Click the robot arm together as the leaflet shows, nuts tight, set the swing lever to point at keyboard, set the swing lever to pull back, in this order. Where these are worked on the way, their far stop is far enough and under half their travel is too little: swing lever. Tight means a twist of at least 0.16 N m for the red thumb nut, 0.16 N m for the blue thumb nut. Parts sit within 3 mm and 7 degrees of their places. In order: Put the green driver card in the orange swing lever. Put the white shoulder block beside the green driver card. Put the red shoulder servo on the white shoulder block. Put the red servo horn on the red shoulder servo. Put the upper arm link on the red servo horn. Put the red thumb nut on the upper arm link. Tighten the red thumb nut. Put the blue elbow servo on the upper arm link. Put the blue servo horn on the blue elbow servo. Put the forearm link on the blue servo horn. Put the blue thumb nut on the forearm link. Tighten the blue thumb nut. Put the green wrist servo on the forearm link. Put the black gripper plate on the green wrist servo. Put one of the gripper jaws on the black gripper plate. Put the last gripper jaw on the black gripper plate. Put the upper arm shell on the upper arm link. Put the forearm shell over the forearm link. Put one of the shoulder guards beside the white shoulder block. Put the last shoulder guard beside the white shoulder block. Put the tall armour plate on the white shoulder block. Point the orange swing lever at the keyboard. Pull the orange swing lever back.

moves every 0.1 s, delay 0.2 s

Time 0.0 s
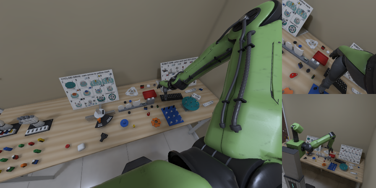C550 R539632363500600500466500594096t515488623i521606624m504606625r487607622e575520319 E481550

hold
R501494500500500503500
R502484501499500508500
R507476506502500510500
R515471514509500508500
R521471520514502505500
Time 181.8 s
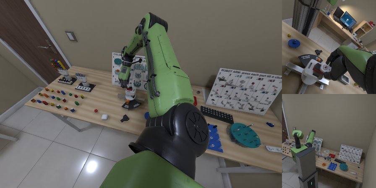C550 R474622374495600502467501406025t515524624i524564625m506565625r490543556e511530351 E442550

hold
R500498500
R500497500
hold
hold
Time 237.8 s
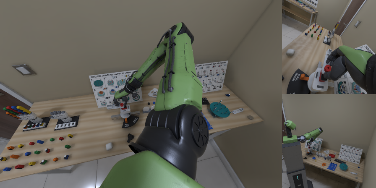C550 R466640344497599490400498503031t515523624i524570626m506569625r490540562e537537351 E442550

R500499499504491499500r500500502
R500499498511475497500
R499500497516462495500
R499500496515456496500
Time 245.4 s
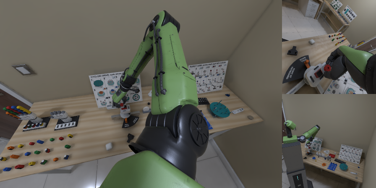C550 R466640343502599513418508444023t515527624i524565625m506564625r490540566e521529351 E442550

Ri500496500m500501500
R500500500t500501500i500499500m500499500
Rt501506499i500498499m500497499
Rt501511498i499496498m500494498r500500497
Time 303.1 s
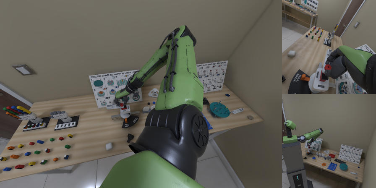C550 R466640344495599485400495503017t515532624i525563625m506564626r490542557e540539350 E442550

Rt500498500i500502500m500502500
Rt500497500i500504500m500504500
Rt500496500i500504500m500504500
Rt500495500i500504500m500504500r500499503
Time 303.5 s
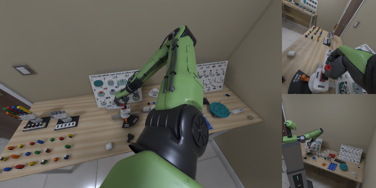C550 R466640344494599486400495503022t514529624i524566625m506566626r490541558e540539350 E442550

Rr500499505
Rr500499506
Rt501499500r500500505
R500500500501497500500i499500500
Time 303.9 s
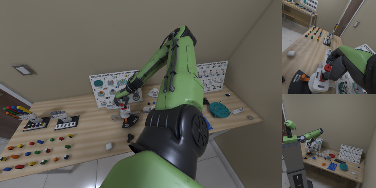C550 R466640344494599486400495503031t514524624i524569625m506570626r490540563e541539350 E442550

R500499499508484498500
R499499497515468497500
R498499496518458496500
R498500496516458496500t500503500i500496500m500495499
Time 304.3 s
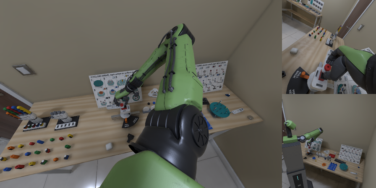C550 R466640344499600496402498480031t515524624i523570625m506570626r490540566e535535351 E442550

R499500498509473497500t500504500i500495500m500494499
R500500499503490499500i500495500
Rt500503500i500495500m500496500
Rt500503500i500495500m500496500
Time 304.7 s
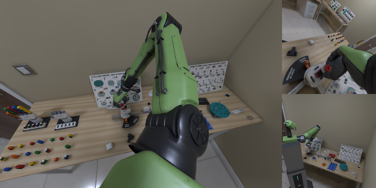C550 R467640343501599511418507444023t515527624i523565625m506565625r490540566e524530351 E442550

Ri500499500m500501500
R500501500t500503501i500500499
Rt500502500i500496499m500497499
Rt500507498i499493499m500494499r500500498
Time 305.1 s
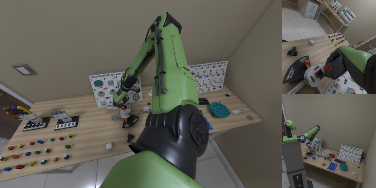C550 R466640343501599511417507444021t515529624i524564626m506565625r490540566e524530351 E442550

Rt501511496i499491498m500492498r500500497
R500500500499502500500t501511496r500500497
R500500501497512501500t501512496i499491497m500493497r500500497
R500500502493523501500r500500497
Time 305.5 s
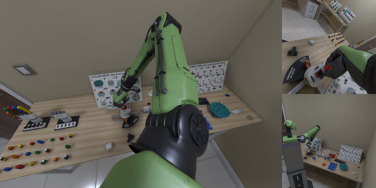C550 R467640343501599511417507445017t515530624i524562626m506563625r490540563e524530351 E442550

R501500502490529502500i498492498r500500497
R501500502489530503500i498493498r500501497
R501500503488529504500
R501500503487526504500t503511497i498492497r500501498
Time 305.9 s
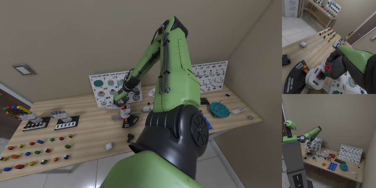C550 R466640343500600498402499478017t514531623i524562626m507564625r490541559e533535351 E442550

R501500502491517502500
Rt502508498i499494498m499494498
Rt500503499i500497499m500498499
Rt499499500i500501500m500501500r500500501
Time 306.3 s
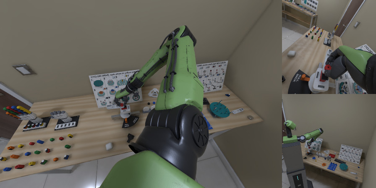C550 R466640344495599486400495504017t516531623i524563626m506564625r490542557e540539350 E442550

Rt499498500i500502500m500503500
Rt499497500i500503500m500503500
Rt500496500i500504500m500504500
Rt500496500i500506499r500499504
Ri499504500r500499505
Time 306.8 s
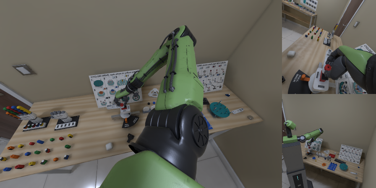C550 R466640344495599486400495504023t515528624i524566626m506567625r490542558e540539350 E442550

Rt500498501m500501500r500499505
Rr500499504
R500499500501497500500
R500499498508483499500r500500502
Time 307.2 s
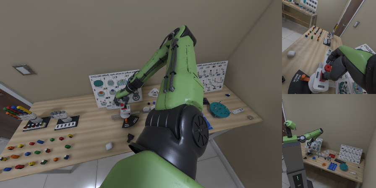C550 R466640344495599486400495503031t515524624i523570626m506570625r490540564e540539350 E442550

R499499497515468497500
R499499496518459496500
R498500497516459496500t500505500i500494500m500496500
R499501498509473497500t500506500m500495500
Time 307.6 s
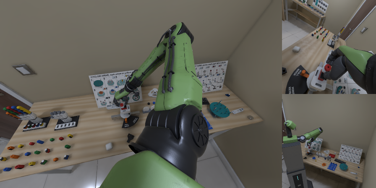C550 R466640343499600499404499473031t515524625i523570626m506570625r490540566e530533351 E442550

R500501499503489499500t500506500i500493500m500495500
Rt500505500i500493500m500495500
Rt500500499i500493500m500495500
Rt501504498i500496498m500497498
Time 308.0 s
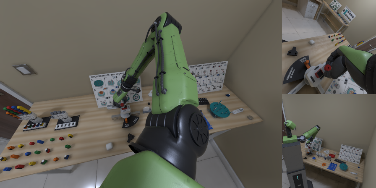C550 R467640343501599511418507444021t515529625i524564626m506565625r490540566e524530351 E442550

Rt501510497i499494497m500495497r500500497
Rt502516496i498493497m499494497
R501499500500502500500t501515496r500500497
R500499501497512501500t501513496i499492497r500500497
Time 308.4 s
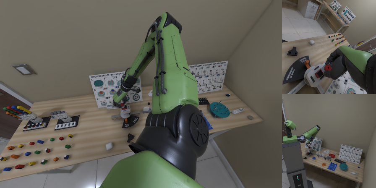C550 R467640343501599511418507444018t515530624i524563626m507564625r490540564e524530351 E442550

R499499501493524501500i499491497m500493497r500500497
R500500502490529502500r500500497
R501499502489529503500
R501499503487529504500t503512497r500501497
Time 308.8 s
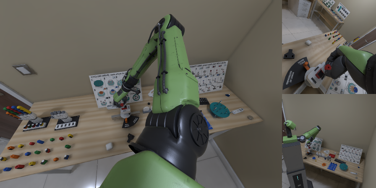C550 R466640343502600504407503463017t514531624i524562625m506564625r490540561e530533351 E442550

R500500503487527504500
R500500502492517502500
R500500501497506501500t502509498i499493498m500495498
Rt500503499i499498499m500498499
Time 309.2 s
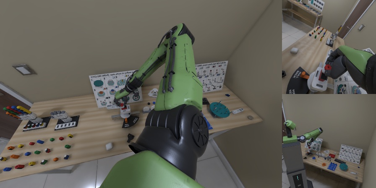C550 R466640344495599487400495502017t515532624i524563626m506564625r490541557e540539350 E442550

Rt500499500i500501500m500501500r500500501
Rt500498500i500502500m500503500
Rt500497500i500503500m500504500
Rt500496500i500504500m500505500
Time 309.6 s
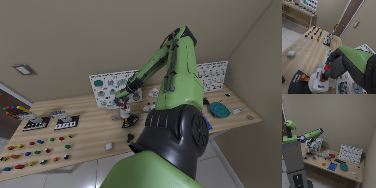C550 R466640344494599486400495503020t515530624i524564626m506565625r490541558e541539350 E442550

Rt500496500i500505500m500503500r500499503
R500499499t500497500r500499505
Rr500499506
Ri499500500
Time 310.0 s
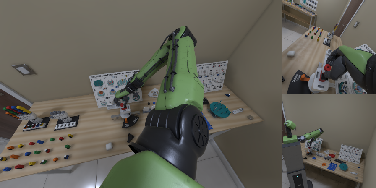C550 R466640344494599486400495503029t515526624i524569626m506569625r490541560e541539350 E442550

R500500499501497499500r500500503
R500499498508484498500
R499499497515468497500
R499500497517458496500
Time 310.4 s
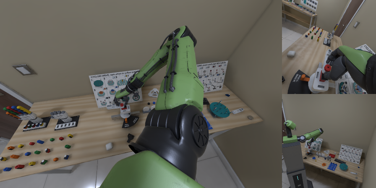C550 R466640344495599487400495499030t514525624i524570626m506569625r490540565e538538350 E442550

R498501497516458496500t501503501i500495500m500497501
R498500498510473497500t501504501i500494500m500496501
Rt500505500i500494500m500496500
Rt500506500i500494500m500494500
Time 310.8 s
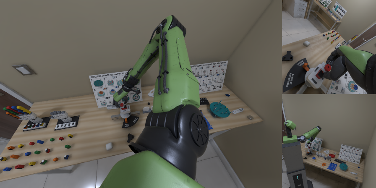C550 R467640343501600510415506447027t515526625i524567626m506568625r490540566e524530351 E442550

R502500500t500501500i500494500m500495500
Rt500502499i500497499m500499499
R500500500500500500500t501507498i499495498m500497498r500500499
Rt501513496i499493497m500495497r500500497
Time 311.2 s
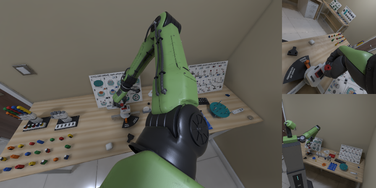C550 R466640343501599511417507444020t515529625i524563627m506564626r490540566e523529351 E442550

R501500500499502500500t501514496
R501500501497512501500t501510497r500500497
R500500501493523502500t501510497r500500497
R501499502491529502500t502511497i498492498
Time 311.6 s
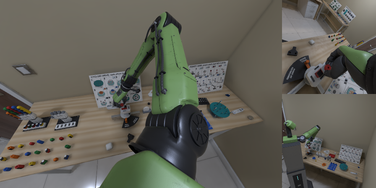C550 R466640343501599510416506446018t515531624i524563626m506564625r490540563e525530351 E442550

R501499502489530503500r500500497
R501500502487529504500t503511497m500494498
R500500502487526504500t503512497i498490497m500492498r500501497
R500500502491516502500
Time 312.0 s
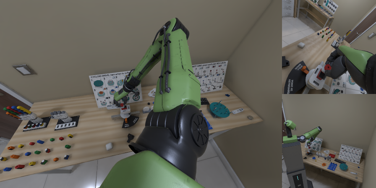C550 R467641343499600496401498483017t514532624i524563626m506564625r490540559e537537351 E442550

Rt502509498i499493498m500495498
R499500500500501500500t501503499i500497499m500498499r500499501
Rt500499500i500501500m500501500
Rt500498500i500503500m500503500
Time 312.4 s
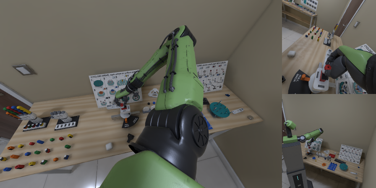C550 R466640344495599486400495503017t515531624i524563626m506564625r490541557e540539350 E442550

Rt500497500i499504500m500504500
R500500500t500496500i500504500m500504500
Rt500496500i500505500r500500504
Rr500500505
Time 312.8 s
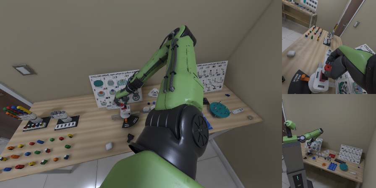C550 R466640344495599486400495503024t514528624i524567626m507567625r490540558e540539350 E442550

Rt501498500i500501499r500500505
Rr500500504
R500500500501497500500
R500499498508484499500
